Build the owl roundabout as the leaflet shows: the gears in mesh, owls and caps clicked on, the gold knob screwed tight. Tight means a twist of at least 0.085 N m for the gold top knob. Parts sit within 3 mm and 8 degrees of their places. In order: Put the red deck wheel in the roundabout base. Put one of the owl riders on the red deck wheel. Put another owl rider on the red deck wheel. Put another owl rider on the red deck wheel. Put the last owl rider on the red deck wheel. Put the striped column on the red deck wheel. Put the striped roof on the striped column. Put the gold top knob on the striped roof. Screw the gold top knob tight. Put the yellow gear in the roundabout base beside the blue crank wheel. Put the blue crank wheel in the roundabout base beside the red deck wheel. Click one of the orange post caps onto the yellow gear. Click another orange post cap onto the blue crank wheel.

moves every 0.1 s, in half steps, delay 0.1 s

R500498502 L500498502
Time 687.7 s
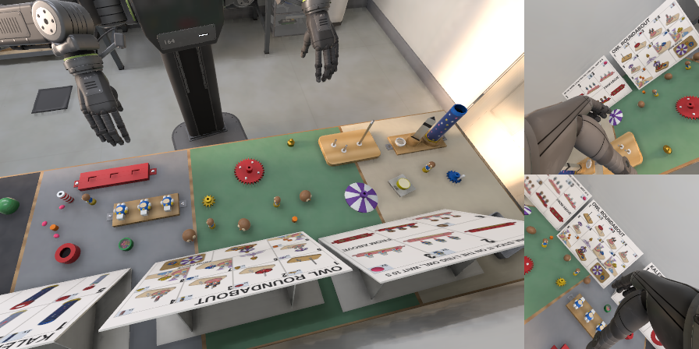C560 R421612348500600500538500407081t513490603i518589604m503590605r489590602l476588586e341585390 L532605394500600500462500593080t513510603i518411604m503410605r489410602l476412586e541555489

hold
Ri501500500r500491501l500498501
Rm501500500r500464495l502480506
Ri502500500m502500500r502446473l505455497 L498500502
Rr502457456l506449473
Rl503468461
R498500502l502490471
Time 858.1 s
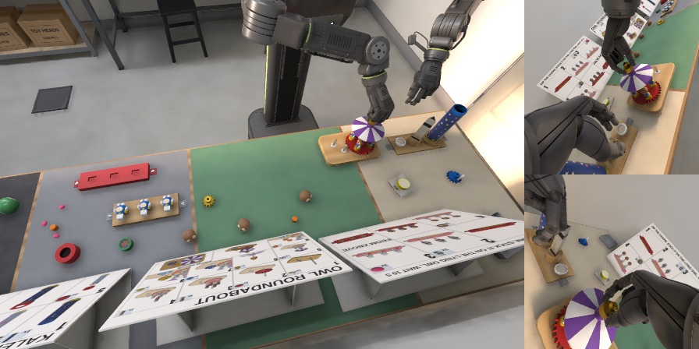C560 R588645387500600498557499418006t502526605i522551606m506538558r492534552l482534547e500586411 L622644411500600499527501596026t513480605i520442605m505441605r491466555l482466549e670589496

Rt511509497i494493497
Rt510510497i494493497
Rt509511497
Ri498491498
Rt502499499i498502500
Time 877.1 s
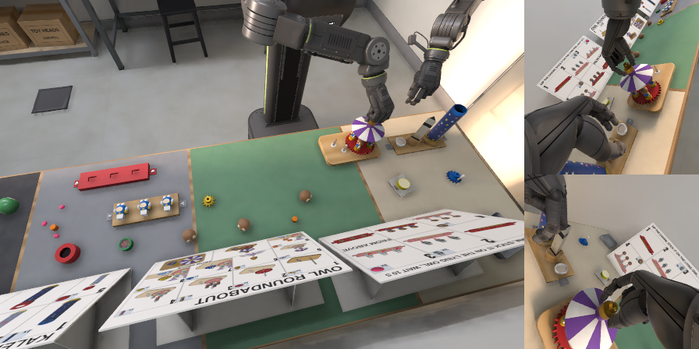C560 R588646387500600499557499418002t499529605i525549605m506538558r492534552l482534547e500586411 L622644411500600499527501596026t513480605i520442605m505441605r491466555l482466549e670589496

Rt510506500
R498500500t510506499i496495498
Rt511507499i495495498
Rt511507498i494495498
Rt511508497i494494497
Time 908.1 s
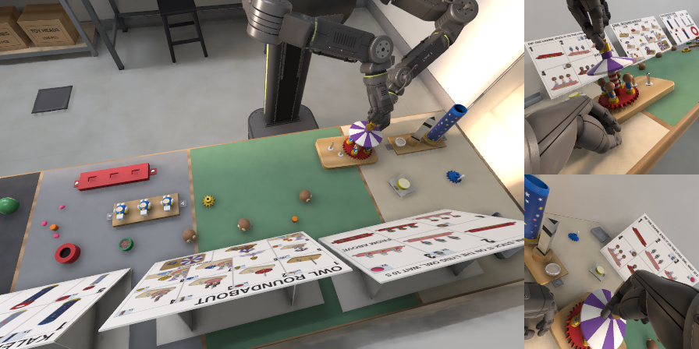C560 R588646387499600498545499411000t508547601i517527598m505539560r492534552l482534547e503585411 L595678404456589486499515599002t512468604i520453606m506453605r492466555l482467550e666616482

R498500502500510500500m500498500r500500501l500500501 Lm500496502
R498500500500512498500t511533479i507476477m500499498r500500499l500500499
R498500502500512500500t506495503i498511505m500500497r500500498l500500498
R498498500500512500500t511532477i506476477m500499498l500500499
R496498500500510500500t512533477i504483483m500499498r500500498l501501498
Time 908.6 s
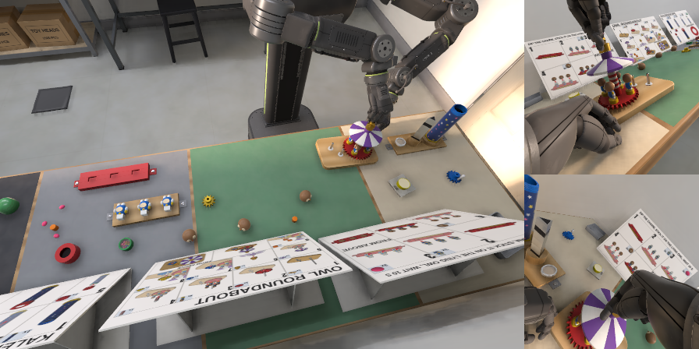C560 R588646387499600498537499407000t506544602i517526598m505539559r492534552l482533547e505585411 L595678404456589486499516599002t512468604i520453606m505453605r492466555l482467550e666616482

R498498500500510500500i505481482m500500498r500500498
R498498500498510500500t511528481i503488489m500500498r500500498l501501498
R498498500498510500500t510526482m500499499r500500498l500500498
R498498500500510500500i503487487m500499499r500501498l500500498
R496498500500510498500i504486486
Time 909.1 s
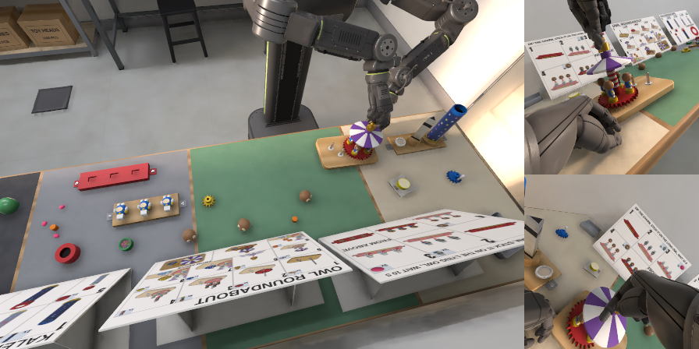C560 R588646387499600498531498405000t508551599i518521595m505543558r492534549l482534544e507585412 L595678404456589486499516599002t512468604i520453606m505453605r492466555l482467550e666616482

R496498500500512498500l500501499 Lm500497501
R496500500500512500500t504484506i495522512m500496501r499500502l500500502
R498500500500512500500t509522483i503488489m501495501r500500503l500499503
Rt509527481i504484485m501497500r500500501l500499501
Ri504483483m500499499r500501499l500500499
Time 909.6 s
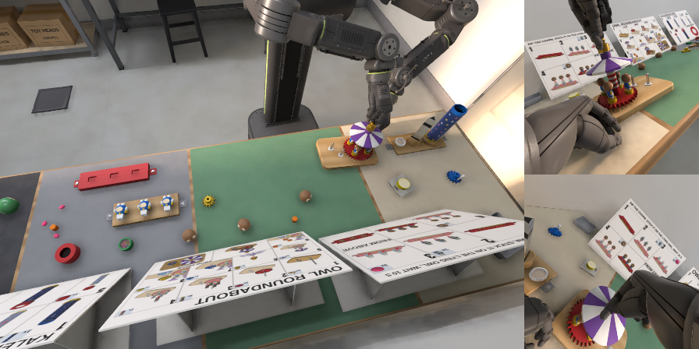C560 R588646387499600498524499403000t508549600i518523596m505541559r492535549l482534545e508585412 L595678404456589486499515599002t512468604i520453606m505453605r492466555l482467550e666616482

R498498502t508524483m500499499r500500498
Ri504486486m500498499r500501498l500501499
Ri503488489l500501499
Rm500497499 Lm500498502
Ri503488488
Rt507518488i502491492
Rt505497500i498510505m500495501r500498502l500500501 L498502502
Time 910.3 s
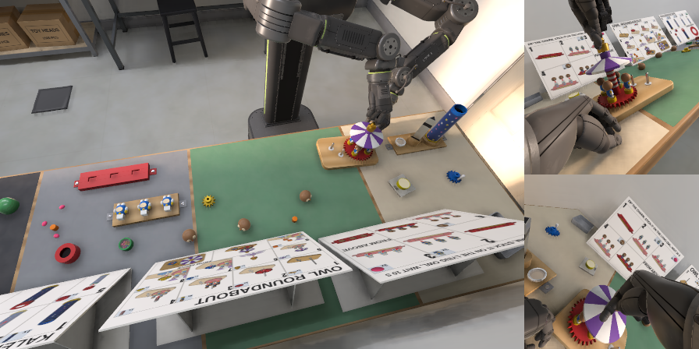C560 R588646387499600498522499402000t508554598i519520593m505544558r492536547l481535543e509585412 L595678404456589486499516599002t512468604i520453606m505453606r492466555l482467550e666616482

Rt502472506i495536512m500495502r500498506l500499504 Lm500498501
Rt502466506i494544512m500494503r500498507
Rt503465505
Rt505475503i497525504m500497502r500500503l501499503
Rt503489500m500499500l501499503
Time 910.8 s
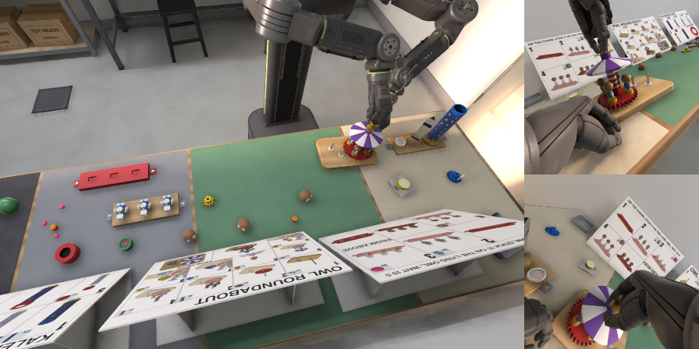C560 R588646387499600498522499402011t510524604i513558605m505538562r492534554l481534547e509585412 L595678404456589486499516599002t512468604i520453606m505453606r492466555l482467550e666616482

Ri499505500m500499500
Ri500503500
Ri500501500
hold
Ri500499500
Lm500499500
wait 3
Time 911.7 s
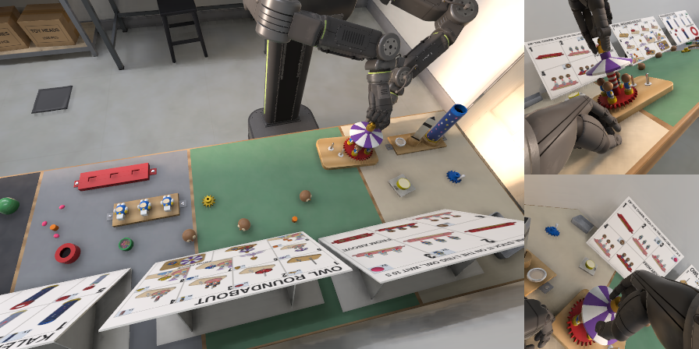C560 R588646387499600498522499402025t513514604i513566605m505536562r492534556l482533550e509585412 L595678404456589486499516599002t512468604i520453606m505453605r492466555l482467550e666616482

Lm500500501
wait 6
R498498500500488500500e496490502
R498498500500474500500
R498498500500462500500
R496500502500456500500
R496500500500454500500
R496500502500454500500
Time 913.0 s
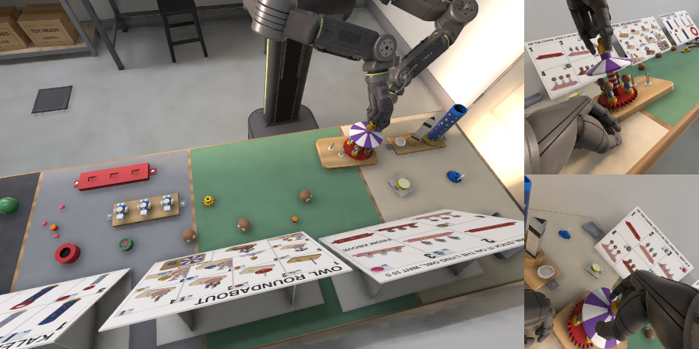C560 R588646387499600498538499407025t513514604i513566605m505536562r492534556l482533550e505584412 L595678404456589486499516599002t512468604i520453606m505453606r492466555l482467550e666616482

R496498500500454500500 Lm500501500
R496498500500456500500
R498498500500456500500
R498498500500456500500
R498498500500454500500
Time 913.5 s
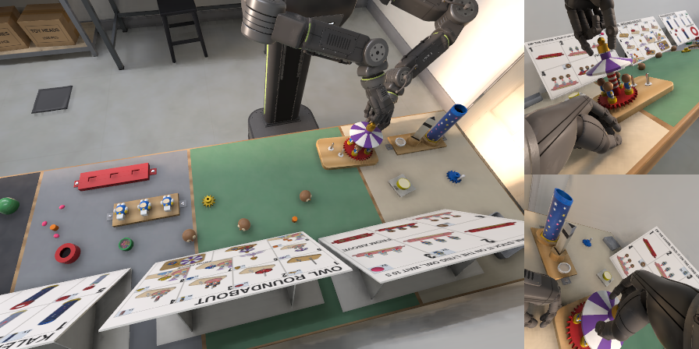C560 R588646387499600498566499425025t513514604i513566605m505536562r492534556l482533550e498585411 L595678404456589486499516599002t512468604i520453606m505453605r492466555l482467550e666616482

R498498502500456500500
R498498502500468500500
hold
hold
hold
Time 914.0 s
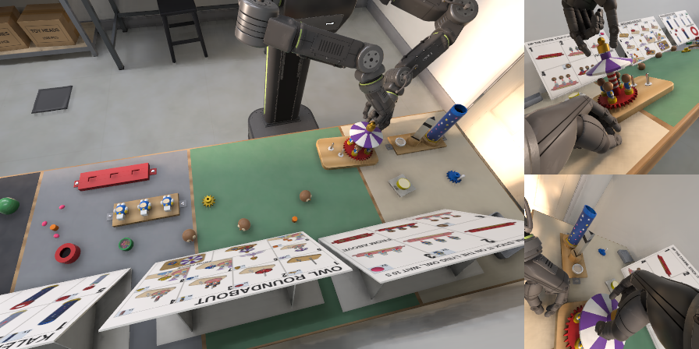C560 R588646387499600498581499442025t513514604i513566605m505536562r492534556l482533550e496587410 L595678404456589486499516599002t512468604i520453606m505453605r492466555l482467550e666616482

hold
hold
R498500500502500500500t500504500i500495500
hold
Rt500504500i500495500
R498498502t500504500i500495500 Lm500500499
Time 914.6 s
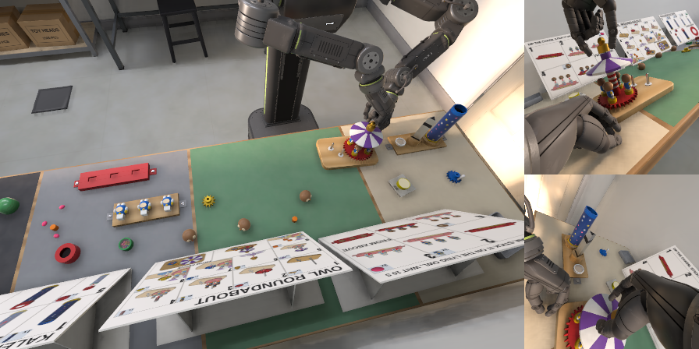C560 R588646387499600499582500443019t513517604i513561605m505536562r492534556l482533550e495587410 L595678404456589486499516599002t512468604i520453606m505453605r492466555l482467550e666616482

Ri500494500
Rt500503500i500494500
Rt500503500i500494500 Lm500501500
Rt499503500i500494500
Rt499503500i500494500
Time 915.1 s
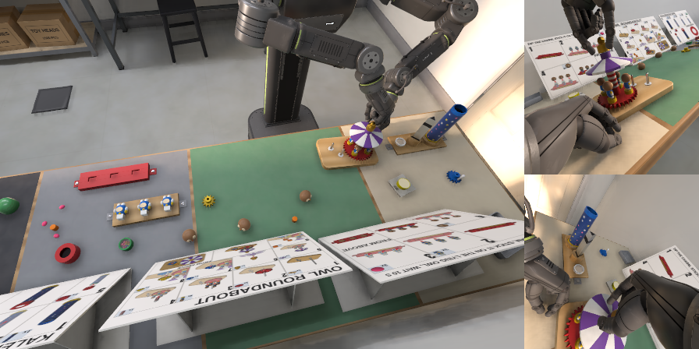C560 R588646387499600499582500443011t513521604i513553606m505536562r492534556l482533550e495587410 L595678404456589486499515599002t512468604i520453606m505453605r492466555l482467550e666616482

Rt500504500i501494500
Rt500504500i501494500 Lt501500500m500501501
Rt500504500i501494499
Rt500504500i500494499
Rt500504500
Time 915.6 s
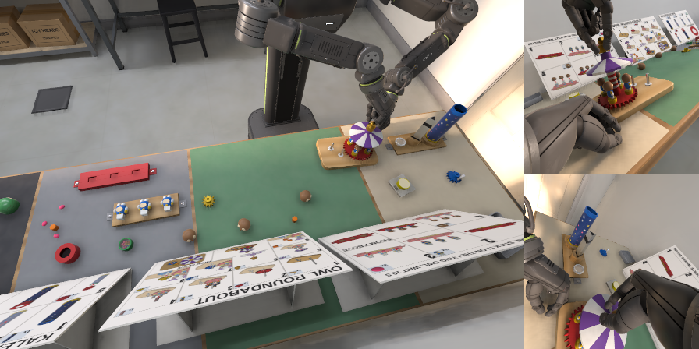C560 R588646387499600499582500443002t512526604i514545605m505536562r492534556l482533550e495587410 L595678404456589486499516599001t513468604i520453606m505454605r492466555l482467550e666616482

Rt500504500i500498500
Rt500504500 Lt499500500m500499500
Rt500504500
Rt500504500
Rt500505500
Ri500499500
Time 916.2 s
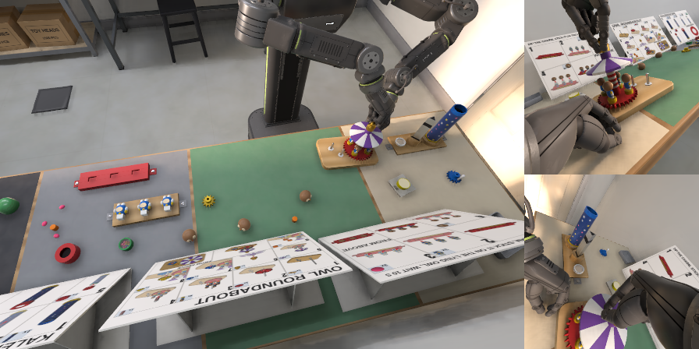C560 R588646387499600499582500443000t513532605i514543605m505536562r492534556l482533550e495587410 L595678404456589486499516599001t512468604i520453606m505454605r492466555l482467550e666616482

Rt501511496i502488495r500500499
Rt503524488i505475487m500500498r500500498l500500498
Rt506535477i509465475m500500497r500500497
Rt507537474i509463471
Rt509535476m501500497r500500498l501500498 Lm499499501
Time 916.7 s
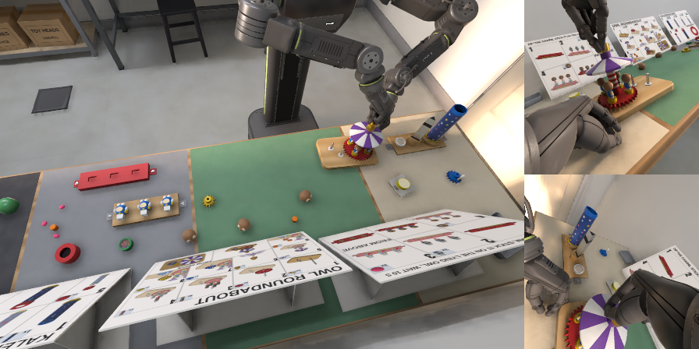C560 R588646387499600499582500443000t508548598i518524597m505537559r492534553l482533548e495587410 L595678404456589486499516599001t512468604i520453606m505453605r492466555l482467550e666616482

Rt507512494i501494495r500500498
Rt508518488i502492493m500500498r500500498l501500498
Rm500500498r500500498l500500498
Rm500500498r500500498
Rt506516489i502490491m500500498r500500498l500500498
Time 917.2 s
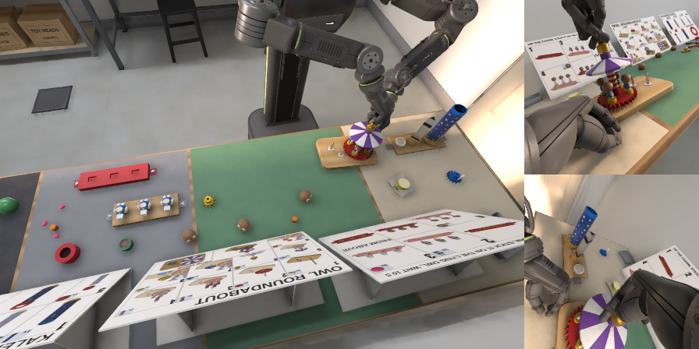C560 R588646387499600499582500442000t511553595i519520593m505541558r492534550l482533545e495587410 L595678404456589486499516599002t512468604i520453606m505453605r492466555l482467550e666616482

Rm500499499r500501498l500501498
Rm500499499 Lm501500501
Ri503489490r499501499
Rm500499499r499501499l500501499
Rt506514491 Lm500499501
Rr500501499
Rr500501499
Rt505510493i502492493
Rt505509495i501494495m500497500l500500501
Rt505510494i502493494r500500501
Rt505511493i502492494 Lm500498501
Rt505507496i501497498
Ri501496497
Rt505508495i502493494
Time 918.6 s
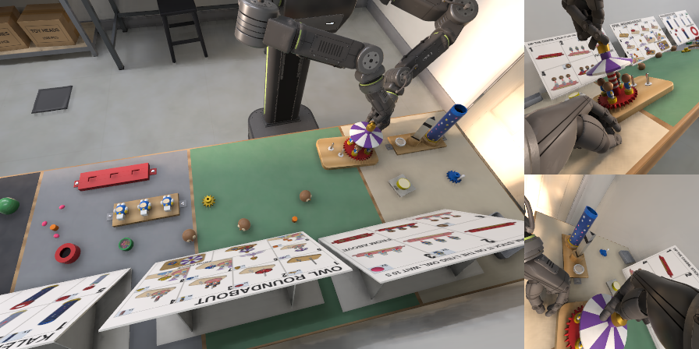C560 R588646387499600499582500443000t510554595i518521594m505542559r492536548l482535543e495587410 L595678404456589486499516599001t512468604i520453606m505454605r492466555l482467550e666616482

Rt505508495i501494495
Ri501495496
Rt505509494i501495496
Rt505510493i501494495
Rt505511493i502493494
R498500502500502500500t505514490i502490491
R498500502500504500500t506514490i503490491
R498500502498508500500i502490492
R498498502498510500500i503489490r500500499
R498498500500510500500t506514490m500499499l500500499
R498498502500510500500i503486487
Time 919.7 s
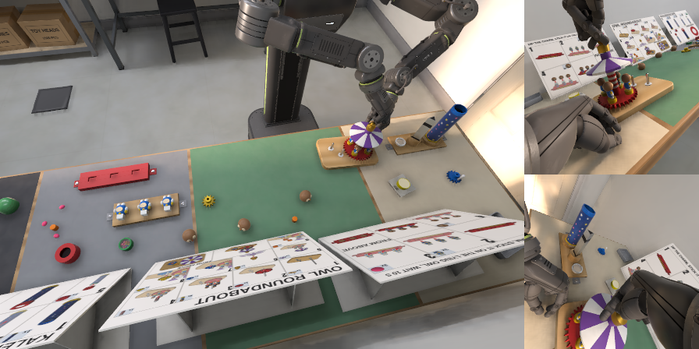C560 R588646387499600498579500439000t511555595i518522595m505543559r492536547l482535543e496587410 L595678404456589486499516599001t512468604i520453606m505454605r492466555l482467550e666616482

R498500502500510500500i503488489
R498500502500510500500t505512491i502489490
R498498502500510498500t505512492
R498498502500510498500t506512491i503489490
R498498502500512498500t506513491
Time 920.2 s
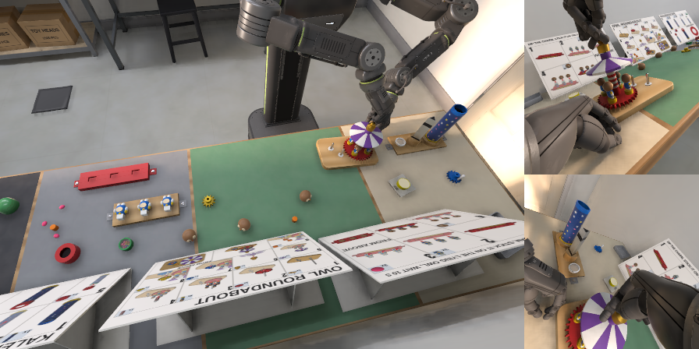C560 R588646387499600498575500434000t511555594i518521594m505543558r492536547l481535542e497586410 L595678404456589486499516599001t512468604i520453606m505454605r492466555l482467550e666616482

R498498500500512500500t505512492 Lm500498500
R498498500500512500500t505512491
R498498500500510500500t505511493i502491492
R498500502500510500500 Lm500498501
R498500502498510500500t505512492i502490492
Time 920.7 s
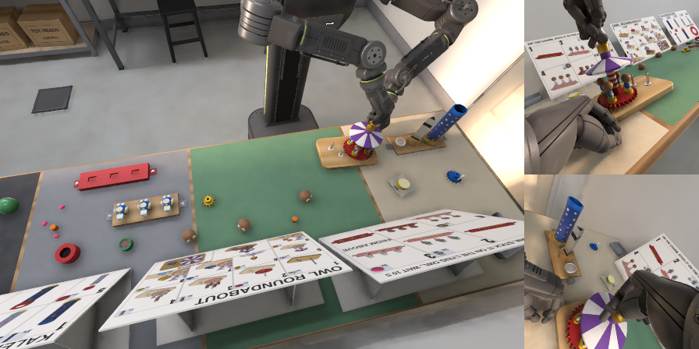C560 R588646387499600499570499429000t511555595i518520594m505543558r492536547l481535542e498586411 L595678404456589486499515599002t512468604i520453606m505453605r492466555l482467550e666616482

R498500502498512500500t505509494i502494495l501500501
R498498502498510500500t505508495i502494495m501497499r500500501
R498498502500510500500i502492493 Lt501501500
R498498502500510500500t505509494 Lm500499502
R498498500500510500500
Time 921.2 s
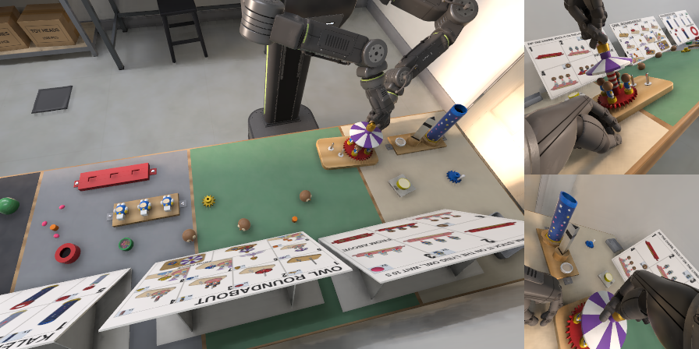C560 R588646387499600498564499423000t511554595i519520594m505543559r492536548l482535543e499585411 L595678404456589486499515599002t513468604i520453606m505453605r492466555l482467550e666616482

R500498500500512500500m500498499
R498500500500512500500t505510493
R498500502500512500500t505511493i502493495 Lt499499500
R498500502500510500500t505511492i502493494
R498498502500510500500t505512492i502491492 Lm500498501
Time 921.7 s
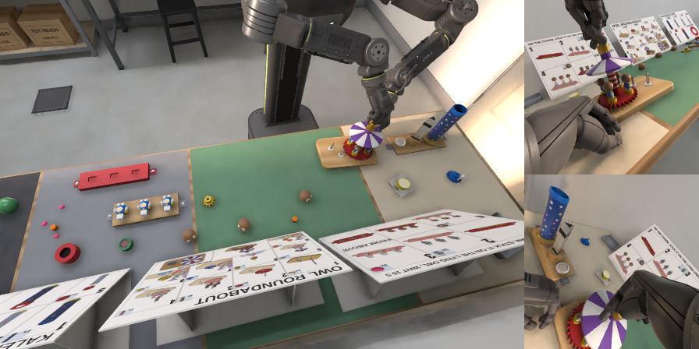C560 R588646387499600498559499419000t511554595i518522595m505543559r492536548l482535543e500585411 L595678404456589486499516599002t513468604i520453606m505454605r492466555l482467550e666616482

R498498502500510500500t505511493
R498498500500508498500t505512491i502490491r500500499
R498500502500506498500t505511492i502492493
hold
R498500502t505513490i502489490
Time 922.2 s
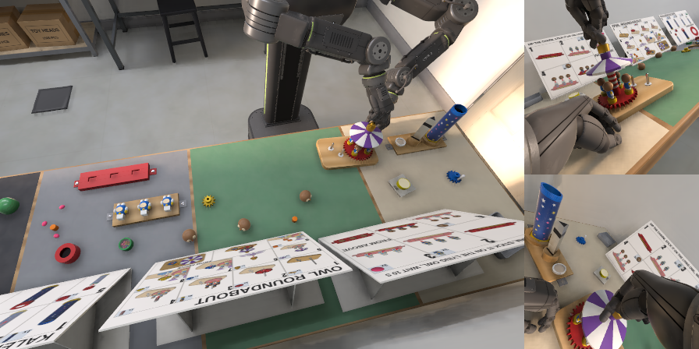C560 R588646387500600498554499416000t511555595i518520594m505543558r492536547l482535543e501585411 L595678404456589486499516599001t512468604i520453606m505453605r492466555l482467550e666616482

hold
Rt505513491r500501500l500500499
Ri503489490m500498499
Rt506508495i502493494l501500500
Rt502492504i498512506m500497501r500499503l501498502
Rt502467510i495536512m500495503r500497504l500499504
Rt501461509i495541512m500496502r500497505l500499506
Ri496535509m500497501r500499505l500499505
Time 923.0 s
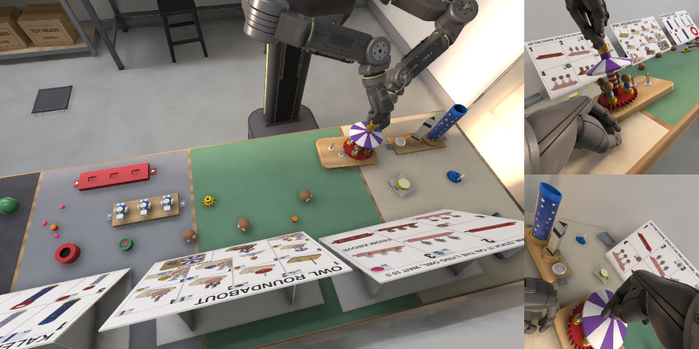C560 R588646387500600498554499416000t508543600i516533599m505539560r492534551l482534546e501585411 L595678404456589486499516599001t512468604i520453606m505453605r492466555l482467550e666616482

Rt504475504i497527504m500498502
Rt502491500r500500503
Rt501496500m500499501
hold
hold
hold
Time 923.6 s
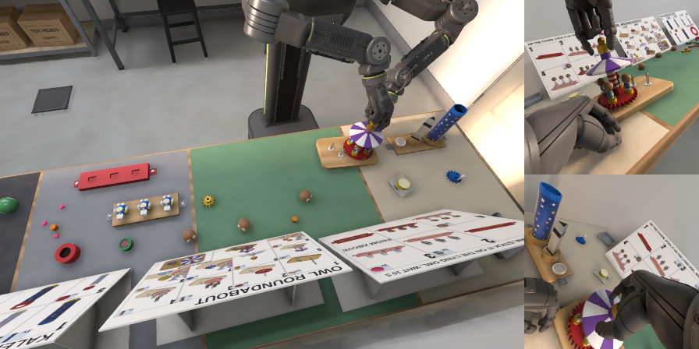C560 R588646387500600498554499416026t512513604i513565605m505537562r492533556l482533550e501585411 L595678404456589486499515599002t512468604i520453606m505453605r492466555l482467550e666616482

Lm501498501
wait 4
Lm500497501
hold
hold
Lm499498501
hold
hold
hold
R498498500500486500500
R498498500500472500500
R498498500500460502500
R496498500500456500500
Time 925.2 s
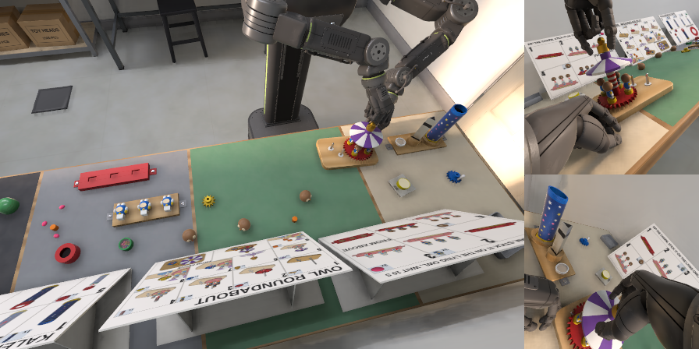C560 R588646387499600498560499420026t512513604i513565605m505537562r492533556l482533550e500585411 L595678404456589486499516599002t512468604i520453606m505453605r492466555l482467550e666616482

R498498502500456500500 Lm501498502
R498500502500456500500
R498500502500456500500
R498500500500454500500 Lm500498501
R496498500500454500500
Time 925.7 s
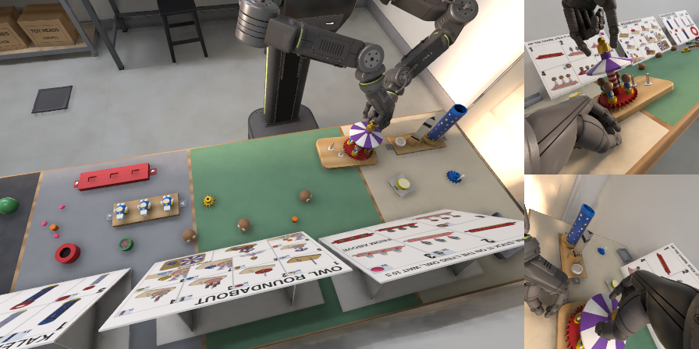C560 R588646387499600498581500442026t512513604i513565605m505537562r492533556l482533550e496587410 L595678404456589486499516599001t512468604i520453606m506453605r492466555l482467550e666616482

R496498500500454500500
R498498500500454500500
R498500500500456500500
R498498500500468500500
hold
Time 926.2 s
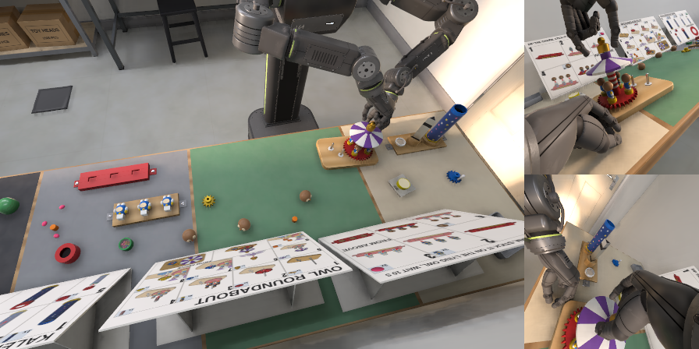C560 R588646387499600498595500469026t512513604i513565605m505537562r492533556l482533550e494591410 L595678404456589486499516599001t512468604i520453606m505453605r492466555l482467550e666616482

hold
hold
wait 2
Rt500506500i500495500
hold
hold
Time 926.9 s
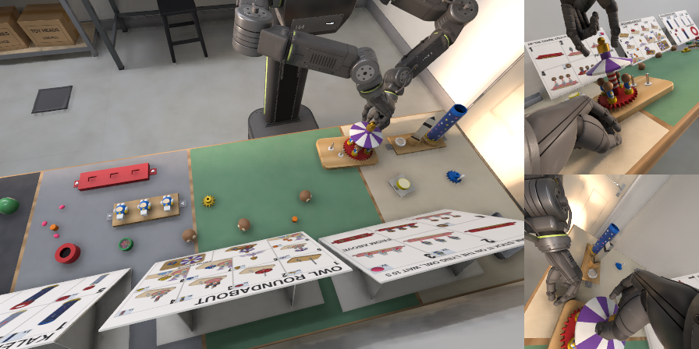C560 R588646387499600498597500474022t512515604i513563605m505537562r492533556l482533550e493592409 L595678404456589486499516599001t512468604i520453606m505453605r492466555l482467550e666616482

Rt500504500i500496500
Rt500504500i500496500
Rt500504500i500496500
Rt500504500i500496500
Rt500504500i500496500
